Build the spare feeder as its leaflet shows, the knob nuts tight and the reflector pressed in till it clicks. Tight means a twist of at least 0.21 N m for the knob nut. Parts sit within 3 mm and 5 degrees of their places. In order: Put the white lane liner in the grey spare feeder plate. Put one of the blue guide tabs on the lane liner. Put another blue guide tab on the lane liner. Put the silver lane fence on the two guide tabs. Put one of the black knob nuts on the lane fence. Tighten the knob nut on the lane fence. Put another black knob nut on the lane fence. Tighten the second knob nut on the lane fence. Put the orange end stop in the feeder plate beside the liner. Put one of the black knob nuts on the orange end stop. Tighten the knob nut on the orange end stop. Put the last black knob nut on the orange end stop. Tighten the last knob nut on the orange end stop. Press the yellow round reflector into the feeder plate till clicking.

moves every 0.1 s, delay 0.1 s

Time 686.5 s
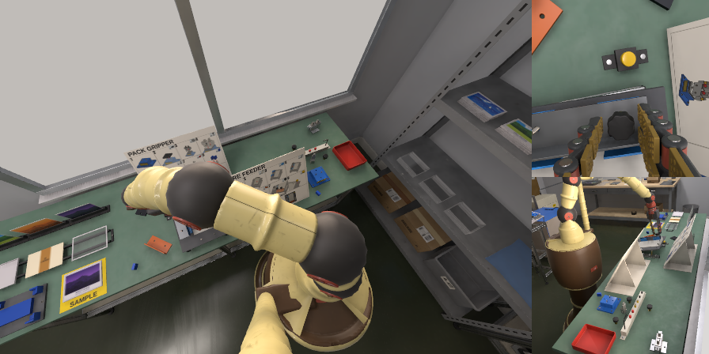C562 R393701318492598519471480594039e476567277

R501498499503474495500
R501498499504461493500
R501498499504453491500
R501498500504449490500
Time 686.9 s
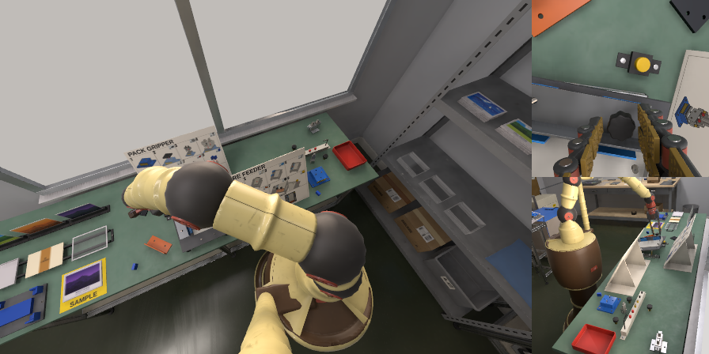C562 R393701318492598519421482559039e476567277

R502499500504448490500
R502498500504449490500
R502497500505449490500
R501498499505448490500
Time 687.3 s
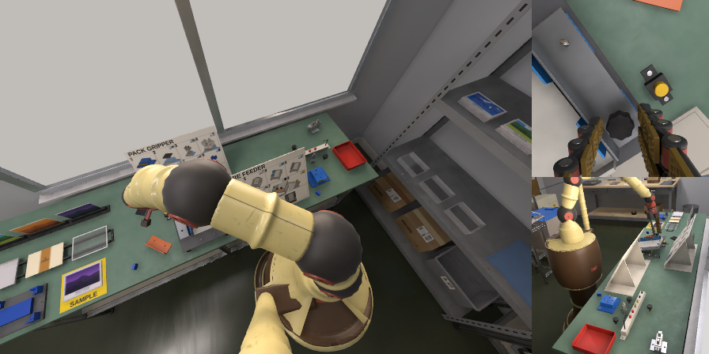C562 R394701318492598519400493497039e475566278

R500498499504448491500
R500498499504449490500
R501498499505449490500
R501499499505448490500
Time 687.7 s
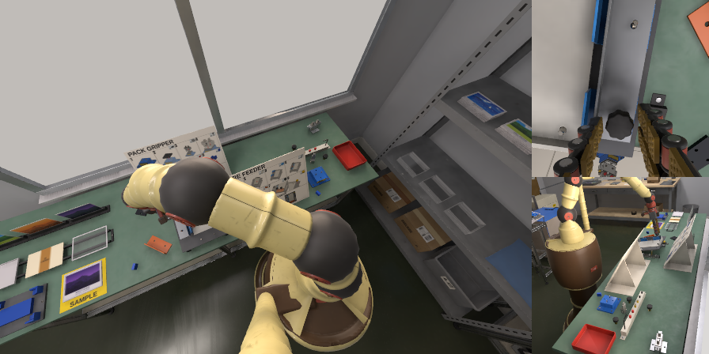C562 R393701318492598520430508429039e474565278

R502499499504448490500
R501498500504449490500
R501498500504449491500
R502498499505448491500
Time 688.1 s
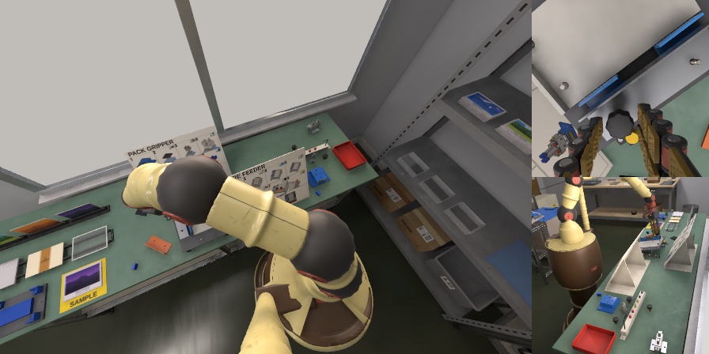C562 R394701318491598519499519402039e474564278

R502498499505448490500
R500497499505449490500
R501498499504449490500
R501498499504448490500
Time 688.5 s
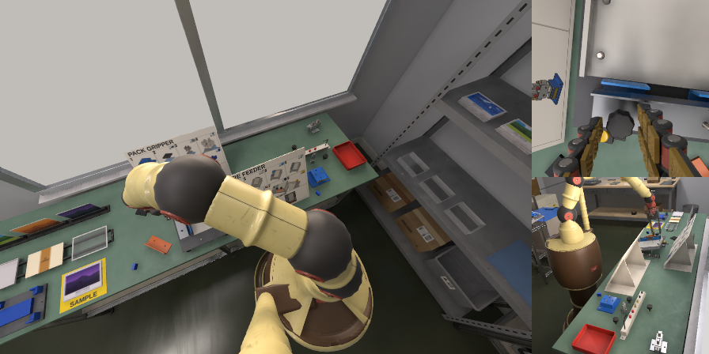C562 R394701318491598518576518437039e473563278

R501498499505448490500
R501498499505449491500
R501498499504449491500
R501498499504448490500
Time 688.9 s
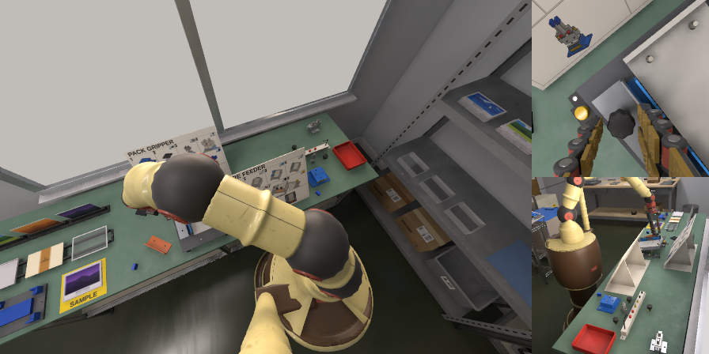C562 R393701318491598518600509498039e473563279

R501498500505448490500
R501498500505449490500
R502498499504450491500
R502498499503456492500
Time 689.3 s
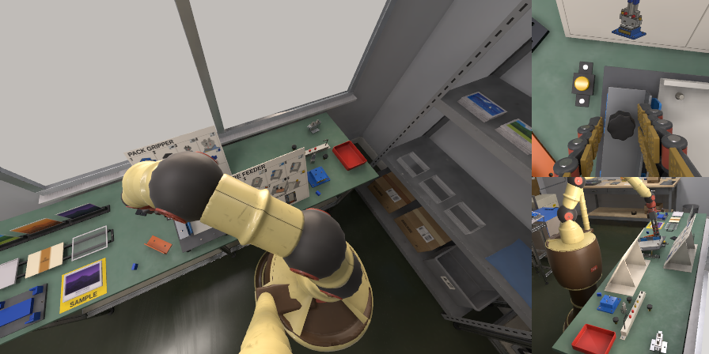C562 R394701318492598518574494567039e472562279

R501498500503465494500
R500498500502480496500
hold
hold
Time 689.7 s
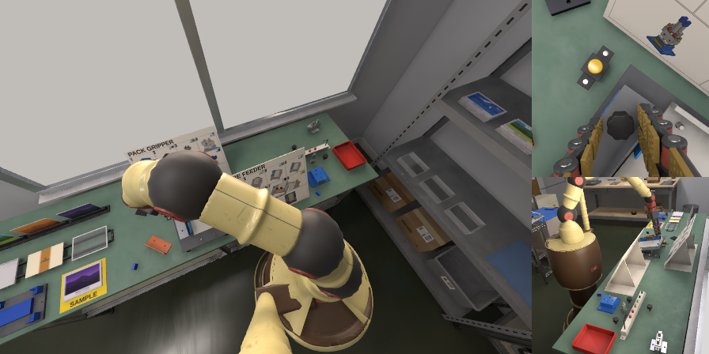C562 R393701318492598518548487587039e472562279

hold
R502498498
R503498498500500500479
hold
hold
